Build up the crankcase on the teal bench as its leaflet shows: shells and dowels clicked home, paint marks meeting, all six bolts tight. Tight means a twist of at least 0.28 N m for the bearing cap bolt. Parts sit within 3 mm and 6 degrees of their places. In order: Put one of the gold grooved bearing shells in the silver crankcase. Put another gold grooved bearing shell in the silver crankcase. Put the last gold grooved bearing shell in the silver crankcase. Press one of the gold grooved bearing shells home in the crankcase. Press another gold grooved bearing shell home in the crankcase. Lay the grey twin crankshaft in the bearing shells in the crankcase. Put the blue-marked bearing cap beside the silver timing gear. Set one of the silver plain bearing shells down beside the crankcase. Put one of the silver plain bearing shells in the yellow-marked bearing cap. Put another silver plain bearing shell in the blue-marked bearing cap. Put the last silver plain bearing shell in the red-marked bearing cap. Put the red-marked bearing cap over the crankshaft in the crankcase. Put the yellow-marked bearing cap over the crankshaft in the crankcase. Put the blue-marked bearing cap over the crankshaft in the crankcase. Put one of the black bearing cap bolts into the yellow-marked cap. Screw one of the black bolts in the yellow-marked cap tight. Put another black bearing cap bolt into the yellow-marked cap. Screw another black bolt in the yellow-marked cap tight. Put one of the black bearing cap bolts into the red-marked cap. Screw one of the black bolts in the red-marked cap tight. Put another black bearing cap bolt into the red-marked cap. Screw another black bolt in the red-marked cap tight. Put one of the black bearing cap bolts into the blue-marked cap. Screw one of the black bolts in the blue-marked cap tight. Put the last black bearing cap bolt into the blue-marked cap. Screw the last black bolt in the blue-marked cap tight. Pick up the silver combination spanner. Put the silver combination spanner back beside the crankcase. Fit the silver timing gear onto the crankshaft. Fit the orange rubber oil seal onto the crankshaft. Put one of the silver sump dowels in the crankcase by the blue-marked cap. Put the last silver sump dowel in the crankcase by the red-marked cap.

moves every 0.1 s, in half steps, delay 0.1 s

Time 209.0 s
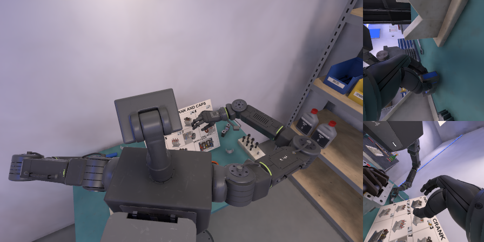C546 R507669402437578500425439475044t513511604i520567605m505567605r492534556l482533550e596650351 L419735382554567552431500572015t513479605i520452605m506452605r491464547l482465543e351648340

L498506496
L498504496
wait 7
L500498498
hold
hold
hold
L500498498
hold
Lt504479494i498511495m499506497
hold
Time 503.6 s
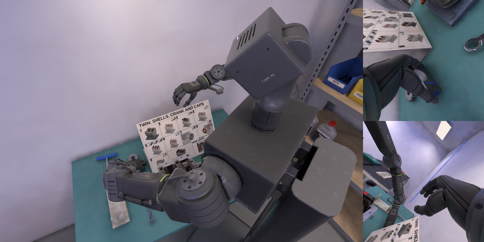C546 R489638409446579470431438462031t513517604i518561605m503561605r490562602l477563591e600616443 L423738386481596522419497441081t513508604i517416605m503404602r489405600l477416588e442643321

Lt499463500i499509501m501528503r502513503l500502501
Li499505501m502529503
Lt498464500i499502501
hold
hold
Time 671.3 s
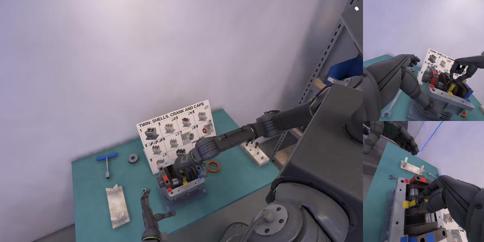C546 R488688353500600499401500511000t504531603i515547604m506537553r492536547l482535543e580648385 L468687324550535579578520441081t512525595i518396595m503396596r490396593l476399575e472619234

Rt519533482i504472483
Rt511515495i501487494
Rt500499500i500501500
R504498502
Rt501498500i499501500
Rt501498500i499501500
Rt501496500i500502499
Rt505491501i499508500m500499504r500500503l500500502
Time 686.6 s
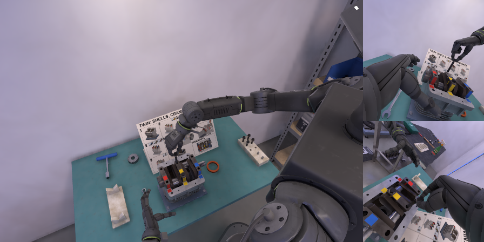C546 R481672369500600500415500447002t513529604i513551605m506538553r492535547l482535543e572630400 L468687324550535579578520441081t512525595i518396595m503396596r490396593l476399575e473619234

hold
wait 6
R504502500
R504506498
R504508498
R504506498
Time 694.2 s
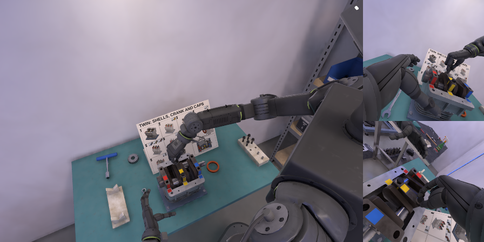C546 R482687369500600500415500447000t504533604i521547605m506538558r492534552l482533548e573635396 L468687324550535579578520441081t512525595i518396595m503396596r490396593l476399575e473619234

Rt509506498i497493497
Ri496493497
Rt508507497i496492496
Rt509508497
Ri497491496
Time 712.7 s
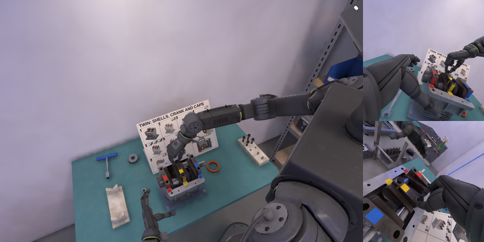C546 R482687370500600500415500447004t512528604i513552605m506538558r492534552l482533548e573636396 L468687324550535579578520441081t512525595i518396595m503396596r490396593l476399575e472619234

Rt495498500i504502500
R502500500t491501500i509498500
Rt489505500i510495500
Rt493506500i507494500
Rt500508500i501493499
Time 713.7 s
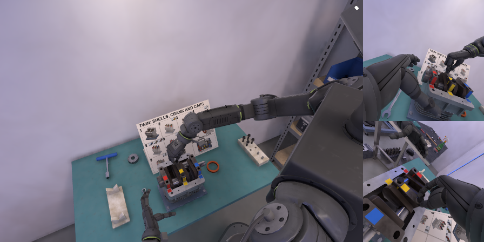C546 R482687369500600500415500447000t505533605i521548605m506538558r492534552l482533548e573636396 L468687324550535579578520441081t512525595i518396595m503396596r490396593l476399575e473619234

Rt508507498i496493497
Rt509508497
Ri497492496
Rt508509496i497491496
Rt508510496
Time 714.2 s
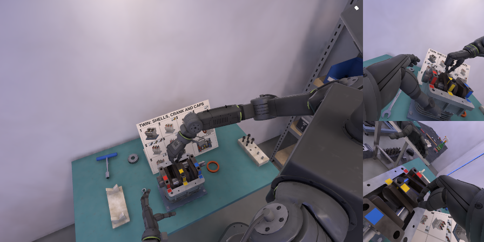C546 R482687369500600500415500447001t509530605i516550605m506538558r492534552l482533548e573636396 L468687324550535579578520441081t512525595i518396595m503396596r490396593l476399575e473619234

Ri499490497
Rt503499500i499501500
Rt501496500i499504500
Rt501496500
Rt497497500i502503500
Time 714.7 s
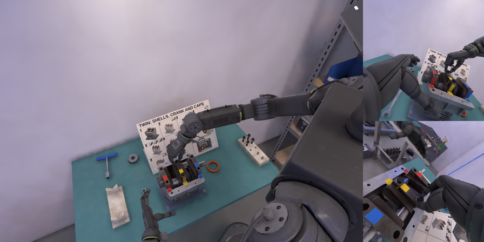C546 R482687370500600500415500447006t513527605i513553605m506538558r492534552l482533548e573636396 L468687324550535579578520441081t512525595i518396595m503396596r490396593l476399575e472619234

Rt492500500i507500500
Rt489504500i510497500
Rt490506500i509495500
Rt497507499i504494499
Rt504509499i498492498
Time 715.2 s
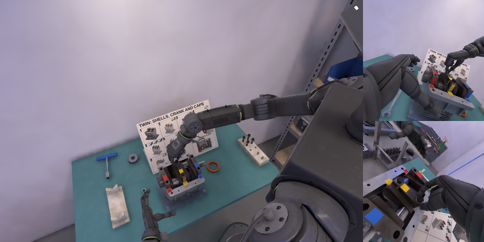C546 R482687370500600500415500447003t501529605i524551605m506538558r492534552l482533548e573636396 L468687324550535579578520441081t512525595i518396595m503396596r490396593l476399575e473619234

Rt509510498i495490497
Rt509506499i495492498
Ri496493498
Rt509505499
Ri497493497
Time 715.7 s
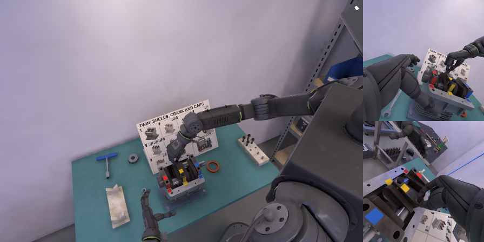C546 R482687369500600500415500447000t505532604i520548605m506538558r492534552l482533548e573636396 L468687324550535579578520441081t512525595i518396595m503396596r490396593l476399575e473619234

Rt509507498i497492497
Rt509508497i497492496
Ri497491496
Rt508510496
hold
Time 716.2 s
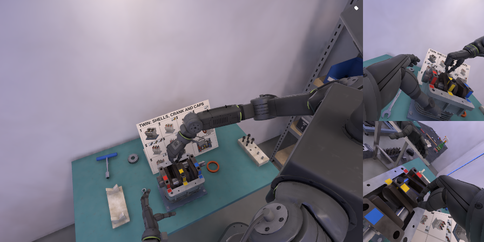C546 R482687369500600500415500447002t509530605i515550605m506538558r492534552l482533548e573636396 L468687324550535579578520441081t512525595i518396595m503396596r490396593l476399575e473619234

Rt503500500i498500500
Rt503497500i498503500
Rt502496500i498505500
Rt500497500i501503500
Rt494499500i505501500
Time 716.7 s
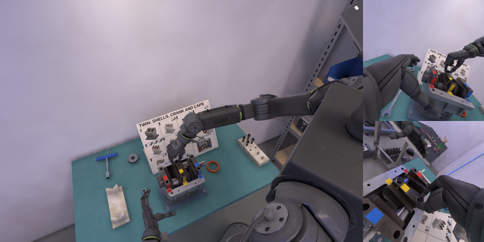C546 R482687369500600500415500447007t513526605i513554605m506538558r492534552l482533548e573636396 L468687324550535579578520441081t512525595i518396595m503396596r490396593l476399575e472619234

Rt490502500i509497500
Rt489505500i509495500
Rt494506499i506494499
Rt501508499i500493499
Rt507510499i496491498
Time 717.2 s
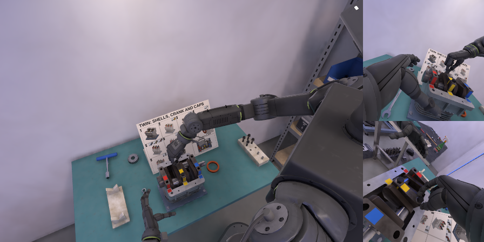C546 R482687369500600500415500447001t501530604i524549605m506538558r492534552l482533548e573636396 L468687324550535579578520441081t512525595i518396595m503396596r490396593l476399575e472619234

Rt509510498i495490497
Rt509506500i496493498
Rt509505499
Ri497493497
Rt508507497i496492496
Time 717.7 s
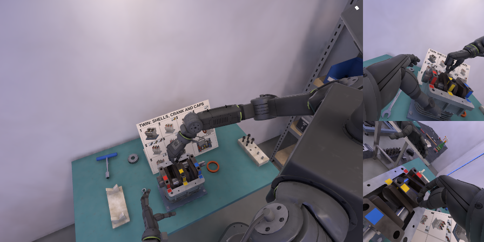C546 R482687369500600500415500447000t506532605i520549606m506538558r492534552l482533548e573636396 L468687324550535579578520441081t512525595i518396595m503396596r490396593l476399575e472619234

Rt508508497
Rt508509497i496491497
Rt508510497
hold
hold
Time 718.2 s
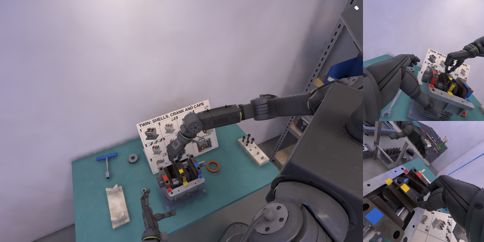C546 R482687369500600500415500447002t511530605i514551606m506538558r492534552l482533548e573636396 L468687324550535579578520441081t512525595i518396595m503396596r490396593l476399575e473619234

Rt502498499i499501499
Rt502495499i499504499
Rt501496499
Rt496498500i503502500
Rt491501500i507499500
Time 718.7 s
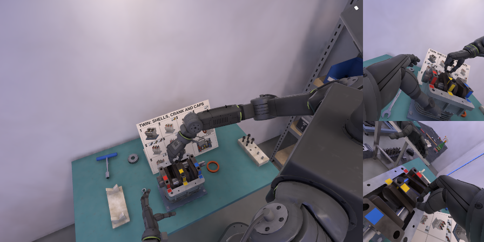C546 R482687369500600500415500447008t513526604i513554605m506538558r492534552l482533548e573636396 L468687324550535579578520441081t512525595i518396595m503396596r490396593l476399575e473619234

Rt489504500i510496500
Rt492506500i508494500
Rt498507500i503494499
Rt505509499i497492498
Rt509510498i495490497
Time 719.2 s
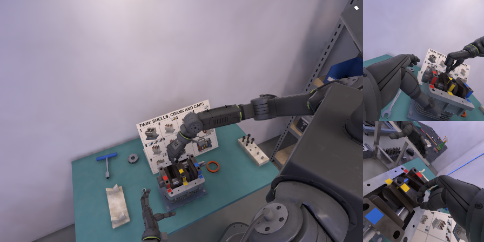C546 R482687369500600500415500447000t502532604i523548605m506538558r492534552l482533548e573636396 L468687324550535579578520441081t512525595i518396595m503396596r490396593l476399575e473619234

Rt509506499i495492498
Ri496493498
Rt509506499
Rt508507498i497492497
Rt508508497
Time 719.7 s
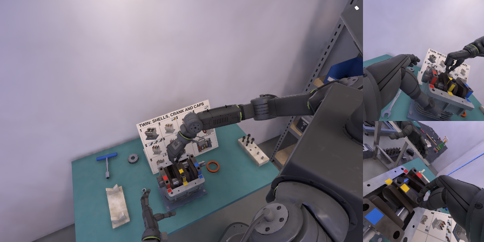C546 R482687369500600500415500447000t506531605i519549606m506538558r492534552l482533548e573636396 L468687324550535579578520441081t512525595i518396595m503396596r490396593l476399575e473619234

Rt509509497i497492496
Ri497491496
hold
R504500500t507510496
Rt503499499i499500500
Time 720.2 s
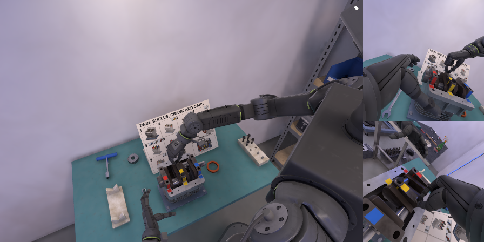C546 R482687370500600500415500447002t511530605i514551605m506538558r492534552l482533548e573636396 L468687324550535579578520441081t512525595i518396595m503396596r490396593l476399575e473619234

Rt502497500i498503500
Rt502496500i499504500
Rt498497500i501503500
Rt493499500i506501500
Rt489503500i509497500
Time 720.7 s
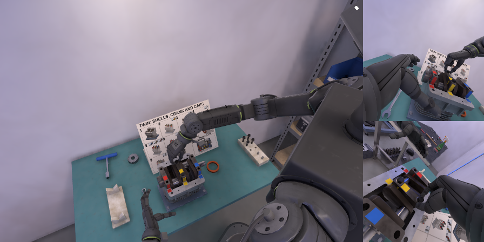C546 R482687369500600500415500447008t512525604i514555605m506538558r492534552l482533548e573636396 L468687324550535579578520441081t512525595i518396595m503396596r490396593l476399575e473619234

Rt490505500i509495500
Rt496507499i505494499
Rt503508499i499492498
Rt508510498i496490497
Rt508509498i495490497
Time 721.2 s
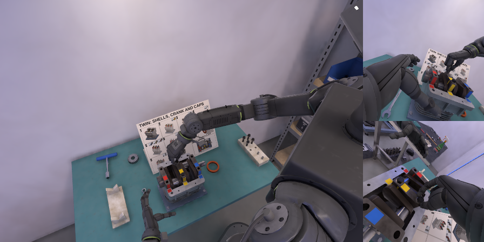C546 R482687369500600500415500447000t503533604i523548604m506538558r492534552l482533548e573636396 L468687324550535579578520441081t512525595i518396595m503396596r490396593l476399575e473619234

Rt509506499i496493498
hold
Ri496493497
Rt508507498
Rt508508497i496492496
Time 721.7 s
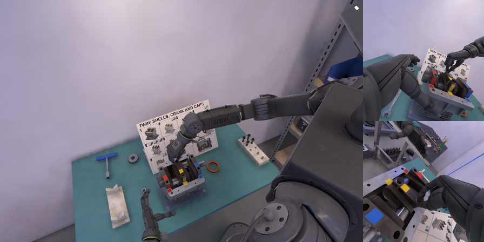C546 R482687369500600500415500447000t506531605i519549605m506538558r492534552l482533548e573636396 L468687324550535579578520441081t512525595i518396595m503396596r490396593l476399575e473619234

Rt509509497
Ri497491497
hold
Rt506511496
Rt502498499i500502499
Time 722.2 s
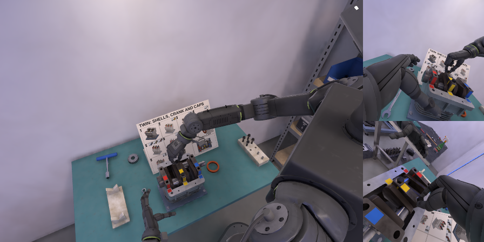C546 R482687370500600500415500447002t512530605i513551605m506538558r492534552l482533548e573636396 L468687324550535579578520441081t512525595i518396595m503396596r490396593l476399575e472619234

Rt501495499i499504499
Rt499495500i500504500
Rt495498500i504502500
Rt491502500i509498500
Rt489505500i510495500
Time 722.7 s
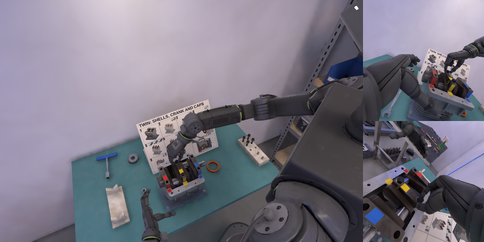C546 R482687369500600500415500447009t512525604i514555605m506538558r492534552l482533548e573636396 L468687324550535579578520441081t512525595i518396595m503396596r490396593l476399575e473619234

Rt493506500i507494500
Rt499507500i501493499
Rt506509499i496491498
Rt509510498i495490497
Rt509506499i496493498
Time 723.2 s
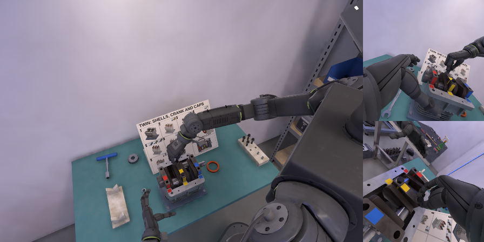C546 R482687369500600500415500447000t504533604i522547605m506538558r492534552l482533548e573636396 L468687324550535579578520441081t512525595i518396595m503396596r490396593l476399575e473619234

hold
Ri496493497
Rt508507498
Rt509507497i496492496
Rt509508497
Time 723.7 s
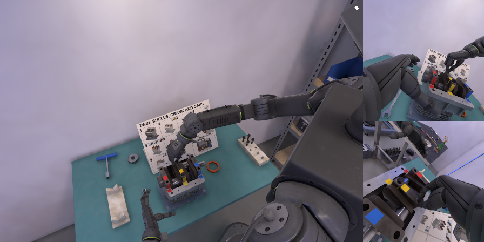C546 R482687369500600500415500447000t506531605i519549605m506538558r492534552l482533548e573636396 L468687324550535579578520441081t512525595i518396595m503396596r490396593l476399575e473619234

Rt509509497i497491497
hold
hold
Rt503499499i499501499
Rt502496499i498504499
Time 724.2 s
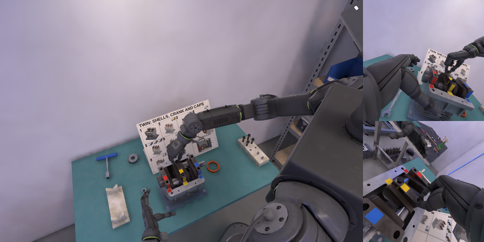C546 R482687370500600500415500447002t512529605i514551606m506538558r492534552l482533548e573636396 L468687324550535579578520441081t512525595i518396595m503396596r490396593l476399575e472619234

Rt501496499
Rt497497500i502503500
Rt492500500i507500500
Rt489504500i510497500
Rt491506500i509495500
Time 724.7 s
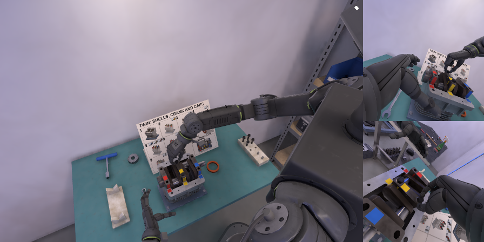C546 R482687369500600500415500447008t508525604i518555605m506538558r492534552l482533548e573636396 L468687324550535579578520441081t512525595i518396595m503396596r490396593l476399575e473619234

Rt497507500i504494500
Rt504508500i498491499
Rt508510499i494489497
Rt509506500i495492498
hold
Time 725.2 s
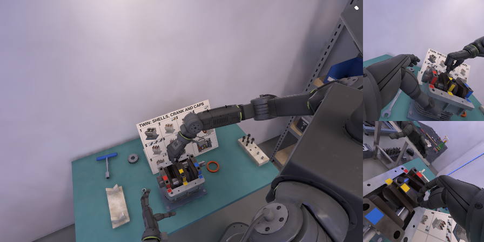C546 R482687369500600500415500447000t504533604i521548605m506538558r492534552l482533548e573636396 L468687324550535579578520441081t512525595i518396595m503396596r490396593l476399575e473619234

Rt509506498i497493497
hold
Rt508508497i496492496
Rt508508497
Rt508509497i497491497
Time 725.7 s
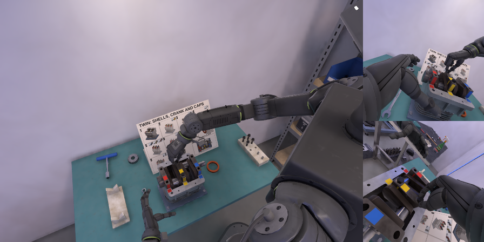C546 R482687369500600500415500447001t507531605i517550605m506538558r492534552l482533548e573636396 L468687324550535579578520441081t512525595i518396595m503396596r490396593l476399575e472619234

Rt508510496
hold
Rt503500500i498500500
Rt502497500i498502499
Rt502495500i498504499
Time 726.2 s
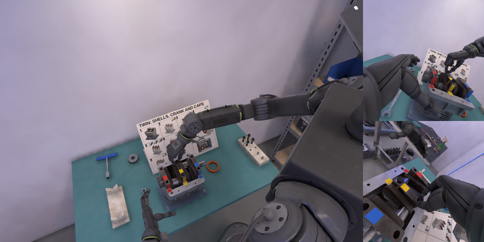C546 R482687370500600500415500447004t512528605i514552606m506538558r492534552l482533548e573636396 L468687324550535579578520441081t512525595i518396595m503396596r490396593l476399575e473619234

Rt499497499i500503499
Rt494499500i505501500
Rt490503500i509498500
Rt490505500i510495500
Rt494506500i506494500
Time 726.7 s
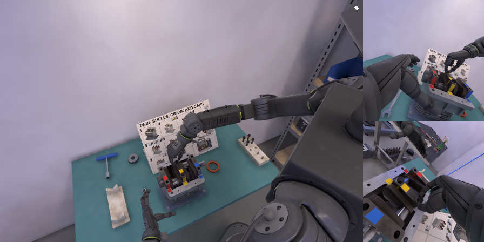C546 R482687370500600500415500447008t507526604i518554605m506538558r492534552l482533548e573636396 L468687324550535579578520441081t512525595i518396595m503396596r490396593l476399575e473619234

Rt501508499i500493499
Rt507510499i496490498
Rt509510498i495490497
Rt509506500i496493498
Rt509505499i496493497
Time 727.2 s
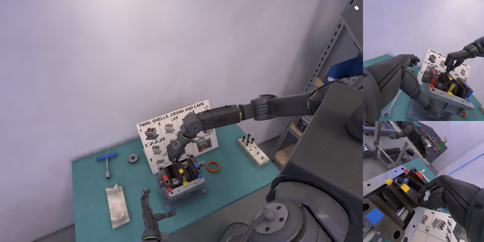C546 R482687369500600500415500447000t504533604i521547605m506538558r492534552l482533548e573636396 L468687324550535579578520441081t512525595i518396595m503396596r490396593l476399575e473619234

Ri496493497
Rt508507497
Rt508508497i496492496
Rt508509497
Ri497491496
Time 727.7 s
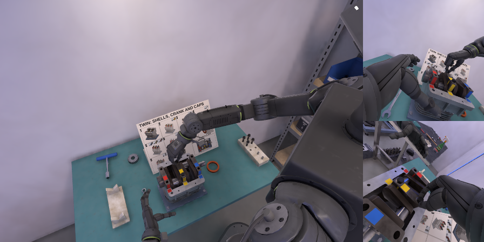C546 R482687369500600500415500447001t508531604i518550605m506538558r492534552l482533548e573636396 L468687324550535579578520441081t512525595i518396595m503396596r490396593l476399575e473619234

Rt507510497
Rt506510496
Rt502498499i499501500
Rt501495500i499504500
Ri500504500
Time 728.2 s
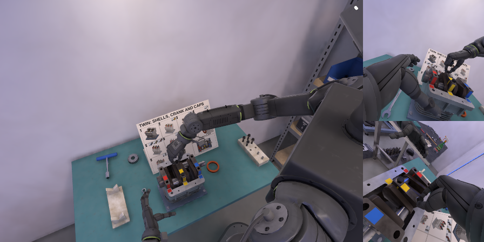C546 R482687370500600500415500447004t513528604i513552605m506538558r492534552l482533548e573636396 L468687324550535579578520441081t512525595i518396595m503396596r490396593l476399575e473619234

R504500500t496498500i503502500
Rt492501500i508499500
Rt489504500i510496500
Rt492506500i508494500
Rt498507499i502494499
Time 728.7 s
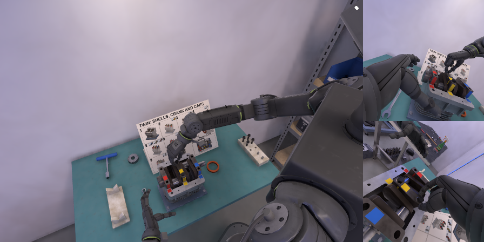C546 R482688370500600500415500447005t504527605i522552605m506538558r492534552l482533548e573636396 L468687324550535579578520441081t512525595i518396595m503396596r490396593l476399575e473619234

Rt505509499i497491498
Rt508510498i495490497
Rt509506499i496493498
hold
Rt509506499i497493497
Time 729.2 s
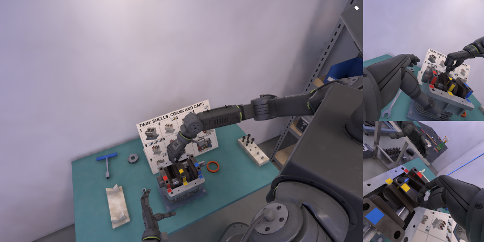C546 R482688369500600500415500447000t505533604i521548605m506538558r492534552l482533548e573636396 L468687324550535579578520441081t512525595i518396595m503396596r490396593l476399575e473619234

Rt508507498i496493497
Rt509507498
Rt509508497i496492497
Ri497491496
Rt508510496
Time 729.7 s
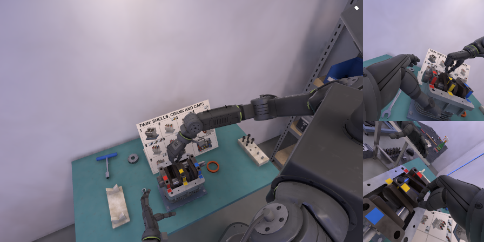C546 R482688369500600500415500447001t509530605i516550605m506538558r492534552l482533548e573636396 L468687324550535579578520441081t512525595i518396595m503396596r490396593l476399575e473619234

hold
Rt503500500i499500500
Rt502497500i499503500
Rt501495500i498504500
Rt498497499i501503499
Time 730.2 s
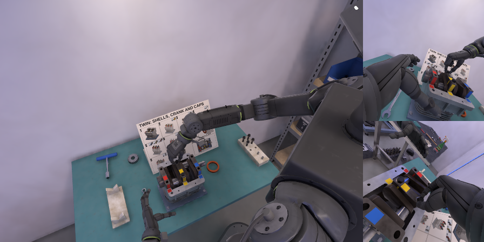C546 R482688370500600500415500447005t513528605i513553605m506538558r492534552l482533548e573636396 L468687324550535579578520441081t512525595i518396595m503396596r490396593l476399575e472619234

Rt493499500i506500500
Rt490503500i510497500
Rt490505500i510495500
Rt495507500i504494500
Rt502508499i499492498
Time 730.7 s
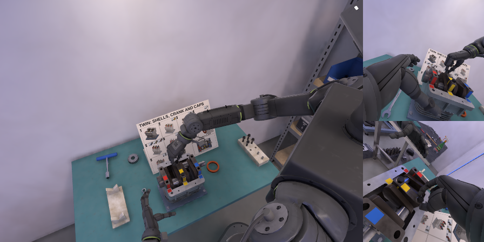C546 R482688370500600500415500447004t502528605i524551605m506538558r492534552l482533548e573636396 L468687324550535579578520441081t512525595i518396595m503396596r490396593l476399575e472619234

Rt508510498i495490497
Rt508510498i495490497
Rt509505499i496493498
hold
Ri497493497
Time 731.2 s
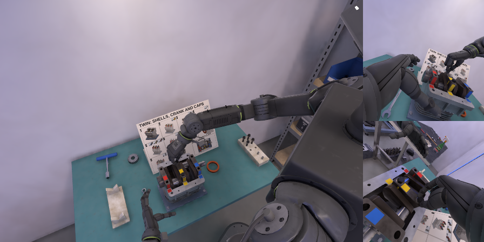C546 R482688369500600500415500447000t504533604i521548605m506538558r492534552l482533548e573636396 L468687324550535579578520441081t512525595i518396595m503396596r490396593l476399575e473619234

Rt508507498i496493497
Rt509508497
Ri496492497
Rt508510496i497491496
hold
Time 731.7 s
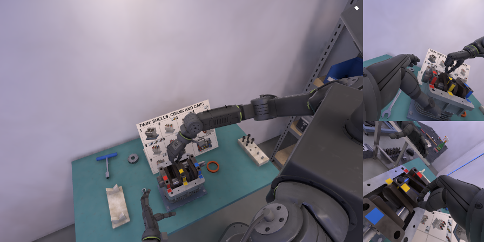C546 R482688369500600500415500447002t509530604i515550605m506538558r492534552l482533548e573636396 L468687324550535579578520441081t512525595i518396595m503396596r490396593l476399575e473619234

hold
Rt502498500i500502500
Rt501495500i499504500
Rt500496500i500504500
Rt495498500i504502500
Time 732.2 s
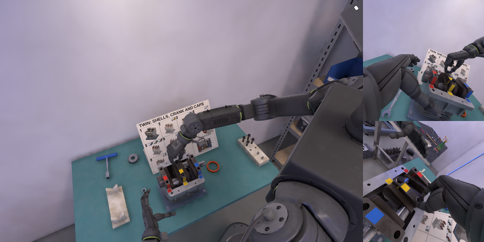C546 R482688370500600500415500447007t513526604i513554605m506538558r492534552l482533548e573636396 L468687324550535579578520441081t512525595i518396595m503396596r490396593l476399575e473619234

Rt491502500i509499500
Rt489505500i510495500
Rt493506500i507494500
Rt500507499i501493499
Rt506509499i496491498
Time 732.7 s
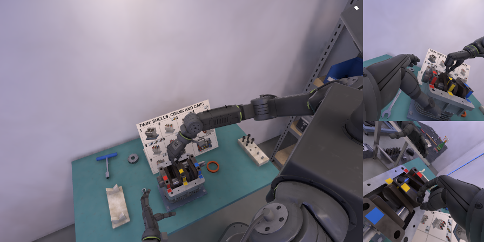C546 R482688370500600500415500447003t502529605i523551605m506538558r492534552l482533548e573636396 L468687324550535579578520441081t512525595i518396595m503396596r490396593l476399575e473619234

Rt509510498i495490497
Rt509506500i496493498
Rt508505499
Rt508506498i496493497
Rt508507498
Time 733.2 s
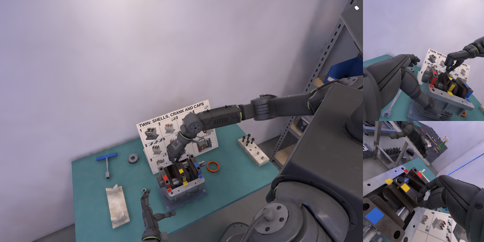C546 R482688369500600500415500447000t505532605i520548606m506538558r492534552l482533548e573636396 L468687324550535579578520441081t512525595i518396595m503396596r490396593l476399575e473619234

Rt508508497i496492496
Rt509508497
Ri497491496
Rt508510497
Ri499490497
